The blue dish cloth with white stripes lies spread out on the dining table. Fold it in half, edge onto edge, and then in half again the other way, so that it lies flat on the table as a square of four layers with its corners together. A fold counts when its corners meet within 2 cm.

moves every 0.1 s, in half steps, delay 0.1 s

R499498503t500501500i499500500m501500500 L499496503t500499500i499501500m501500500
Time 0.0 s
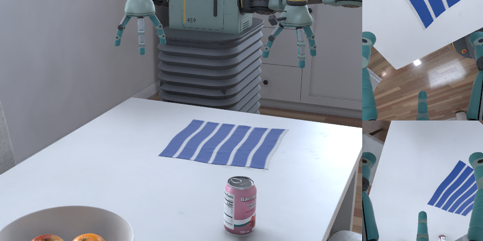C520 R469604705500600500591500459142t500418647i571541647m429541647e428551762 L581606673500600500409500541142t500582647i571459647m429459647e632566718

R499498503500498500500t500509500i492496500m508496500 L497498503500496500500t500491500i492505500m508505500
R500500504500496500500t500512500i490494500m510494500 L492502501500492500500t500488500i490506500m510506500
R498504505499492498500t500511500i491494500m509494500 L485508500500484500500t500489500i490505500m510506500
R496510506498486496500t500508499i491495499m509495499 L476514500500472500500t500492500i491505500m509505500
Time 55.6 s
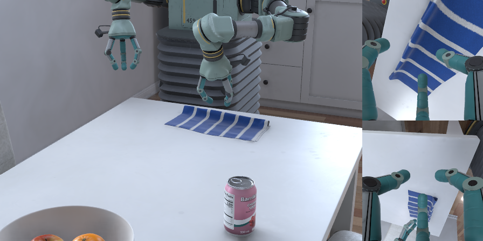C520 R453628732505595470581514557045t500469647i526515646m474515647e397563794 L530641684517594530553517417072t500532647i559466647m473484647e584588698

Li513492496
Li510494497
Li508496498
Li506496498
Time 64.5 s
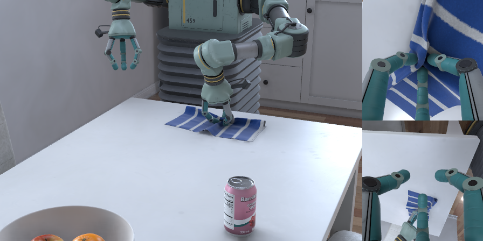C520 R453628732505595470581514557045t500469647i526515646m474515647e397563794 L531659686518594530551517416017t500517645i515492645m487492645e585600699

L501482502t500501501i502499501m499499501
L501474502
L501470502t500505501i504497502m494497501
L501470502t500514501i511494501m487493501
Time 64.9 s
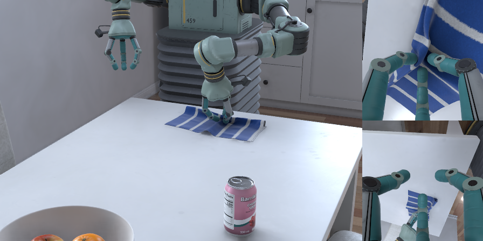C520 R453628732505595470581514557045t500469647i526515646m474515647e397563794 L532656686518594530551517416021t500518646i517490646m485491646e585597699

L501478502t500515501i512493501m486492501
Lt500510500i509495500m490494500
hold
hold
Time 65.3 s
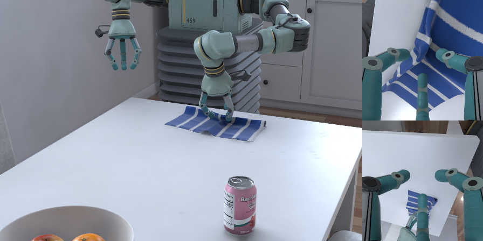C520 R453628732505595470581514557045t500469647i526515646m474515647e397563794 L532653686518594530551517416049t500533647i528484647m472484647e585596699

hold
L498494501496500502500t500495500i496502500m504502500
L495490498491500504500t500494500i495503500
L489484494484498507500t500494500m504502500e505506502
L488480492481498511500i496502500m504502500e510506502
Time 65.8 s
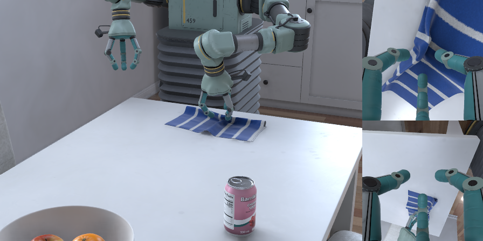C520 R453628732505595470581514557045t500469647i526515646m474515647e397563794 L531653686516595527551515415042t500528647i525486647m474485646e586596699

L489482494484498509500t500496499i495503499m505503499e505508502
L494486496488498507500t500499500i499501500m502501500e502500499
L496492500e497500499
Lt500501500i501499500e497498499
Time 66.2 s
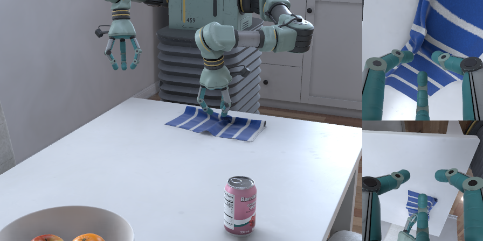C520 R453628733505595470581514557045t500469647i526515646m474515647e397563794 L529650684511598518552510415034t500525647i521488646m478487646e588596699

hold
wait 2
Li494504501
hold
Li494503501
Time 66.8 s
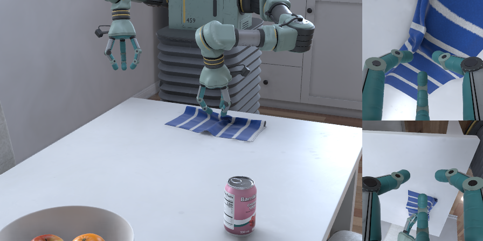C520 R453628732505595470581514557045t500469647i526515646m474515647e397562794 L528650684510598517552509415033t500525646i520488647m478487646e588596699

Li492504499
Li492505498
Li491505497
Li491505497
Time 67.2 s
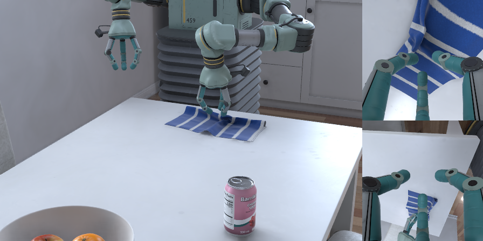C520 R453628732505595470581514557045t500469647i526515646m474515647e397562794 L528650684510598517552509415027t500525646i511494646m478487646e588596699

hold
hold
L501506502
L501518502
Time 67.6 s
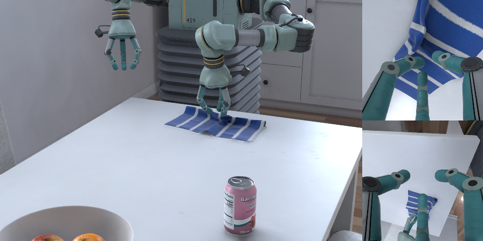C520 R453628732505595470581514557045t500469647i526515646m474515647e397562794 L528650684510598517552509415021t500525646i504497644m478487646e588596699

L501532502
L501540502
L501538502
L501532502
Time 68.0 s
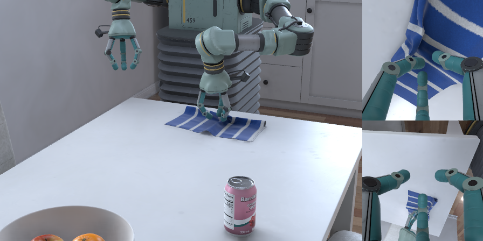C520 R453628732505595470581514557045t500469647i526515646m474515647e397562794 L528656684510598517552510415021t500525646i504498644m478487646e588600700

L501522502
L501514502
hold
hold
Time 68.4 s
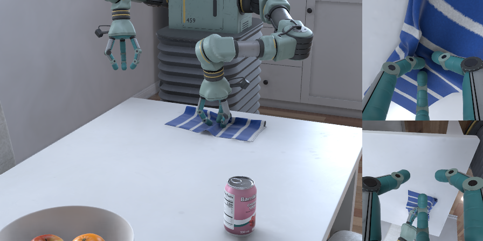C520 R453628733505595470581514557045t500469647i526515646m474515647e397562794 L528660684510598517552509415020t500525646i504498644m479487646e588602700

hold
Li506497500
hold
Li513492506
Li513492506
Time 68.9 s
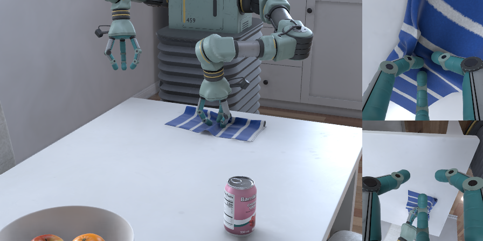C520 R453628733505595470581514556045t500469647i526515646m474515647e397563794 L528660684510598517552509415022t500524646i507496644m479487646e588602700

Li514492505
Li514492504
Li514492503
Li515492503
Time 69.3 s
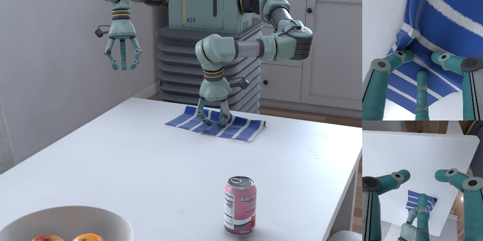C520 R453628733505595470581514557045t500469647i526515646m474515647e397563794 L528660684510598517552509415036t500524646i525485651m479487646e588602700

Li515492502
Li515492501
Li515491500
Li515491499
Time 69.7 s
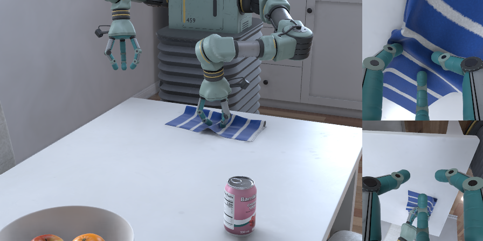C520 R453628733505595470581514557045t500469647i526515646m474515647e397563794 L528660684510598517552509415049t500524646i542476653m479487646e588602700

Li515491498
Li515491497
Li514492496
Li512493496
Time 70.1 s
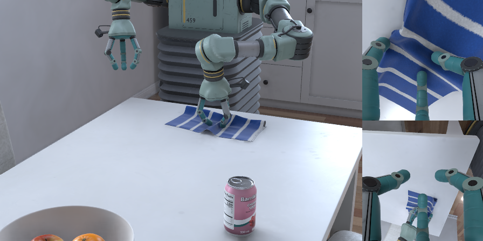C520 R453628733505595470581514557045t500469647i526515646m474515647e397563794 L528660684510598517552509415063t500524646i560465651m479487646e588602700

Li510494495
Li508496496
Lt500495501m505504501
Lt500492502
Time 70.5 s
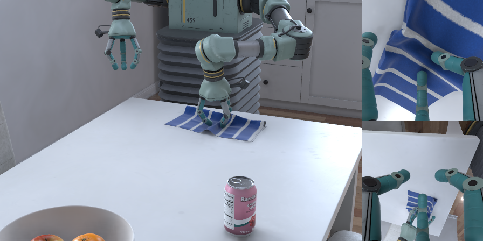C520 R453628733505595470581514557045t500469647i526515646m474515647e397563794 L528660684510598517552509415071t500524646i572459646m479487646e588602700

Lt500492501m505504501
Lt500489500m506505500
Lt500487497m507505499
Lm508506498
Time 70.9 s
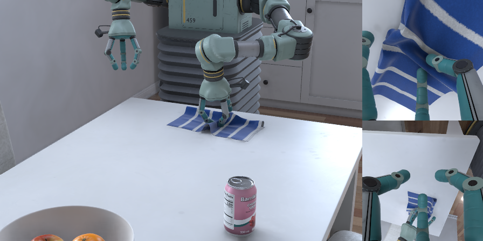C520 R453628733505595470581514557045t500469647i526515646m474515647e397563794 L528660684510598517552509415057t500511646i573458646m487492646e588602700

Lm508506498
Lm507506498
Lm507506497
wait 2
L503500503
L503494503
L503486503
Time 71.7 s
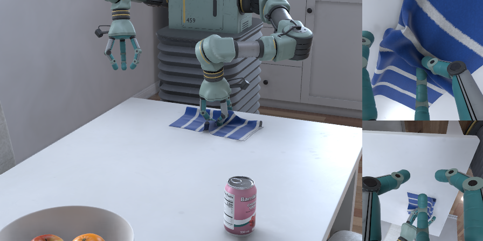C520 R453628733505595470581514557045t500469647i526515646m474515647e397563794 L528660684510598517552509415052t500507646i573458646m491493646e588602700

L503476503
L502468504
L501466502
L501474502
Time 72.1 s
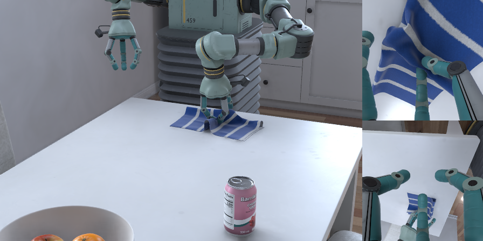C520 R453628732505595470581514557045t500469647i526515646m474515647e397562794 L529656684510598517552509415052t500507646i573458646m491493646e588599700

hold
hold
hold
hold
hold
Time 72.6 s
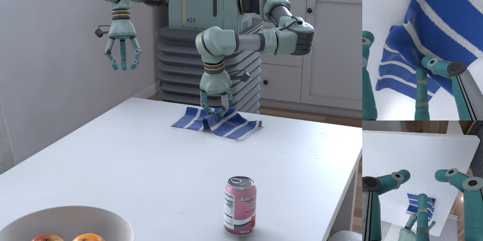C520 R453628733505595470581514557045t500469647i526515646m474515647e397562794 L529654684510598517552509415052t500507646i573458646m491493646e588598699

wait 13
L501486502
L501472502
L501446502
L503426501
L505410498
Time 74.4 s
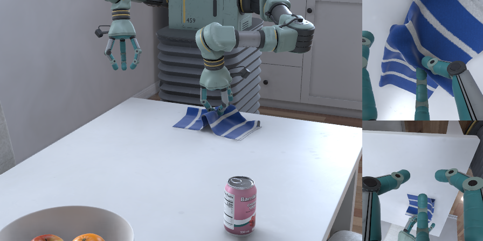C520 R453628732505595470581514557045t500469647i526515646m474515647e397562794 L529648684510598517552509415052t500507646i573458646m491493646e589593699

L509404496e500442496
L515404494499500498500e498438496
L520406491498500496500
L527418486495500489500
